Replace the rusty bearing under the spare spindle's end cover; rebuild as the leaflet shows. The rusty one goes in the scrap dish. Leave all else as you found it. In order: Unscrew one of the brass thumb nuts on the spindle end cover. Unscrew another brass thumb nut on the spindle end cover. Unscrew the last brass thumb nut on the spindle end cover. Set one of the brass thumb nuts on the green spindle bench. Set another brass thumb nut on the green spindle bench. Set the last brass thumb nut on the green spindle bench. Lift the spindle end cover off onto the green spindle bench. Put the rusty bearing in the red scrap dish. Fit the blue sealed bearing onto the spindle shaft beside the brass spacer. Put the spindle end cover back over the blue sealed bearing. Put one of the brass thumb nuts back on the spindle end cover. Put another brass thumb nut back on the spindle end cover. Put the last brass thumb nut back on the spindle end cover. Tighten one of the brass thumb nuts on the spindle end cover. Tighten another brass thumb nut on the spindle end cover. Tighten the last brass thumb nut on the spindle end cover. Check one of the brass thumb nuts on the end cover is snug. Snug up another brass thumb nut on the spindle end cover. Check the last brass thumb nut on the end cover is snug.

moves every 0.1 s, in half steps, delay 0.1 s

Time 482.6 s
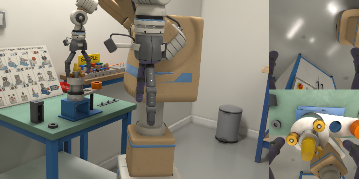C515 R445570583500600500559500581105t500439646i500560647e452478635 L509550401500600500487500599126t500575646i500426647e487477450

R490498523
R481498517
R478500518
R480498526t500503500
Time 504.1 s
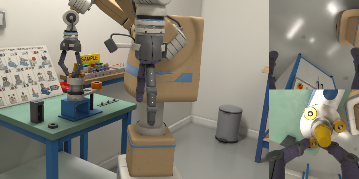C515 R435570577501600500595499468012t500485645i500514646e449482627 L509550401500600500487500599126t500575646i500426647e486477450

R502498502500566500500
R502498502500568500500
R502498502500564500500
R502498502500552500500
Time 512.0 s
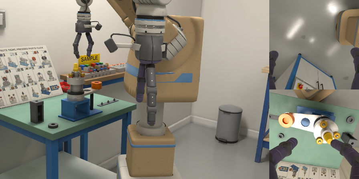C515 R447547592500600499453499412059t500462646i500538647e465468646 L509550401500600500487500599126t500575646i500426647e486477450

R500478520e519488508
R501492508
hold
hold
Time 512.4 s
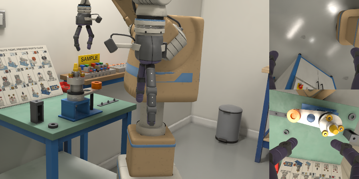C515 R446543595500600499453499412059t500462646i500538647e467467647 L509550401500600500487500599126t500575646i500426647e486477450

hold
hold
hold
hold
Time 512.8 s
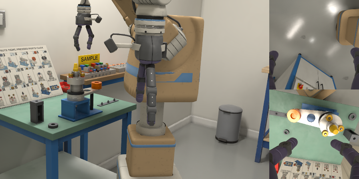C515 R446543595500600500453500412059t500462646i500538647e467467647 L509550401500600500487500599126t500575646i500426647e486477450

hold
hold
hold
hold
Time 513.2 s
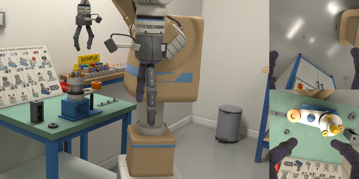C515 R446543595500600500453500412059t500462646i500538647e467467647 L509550401500600500487500599126t500575646i500426647e486477450

done
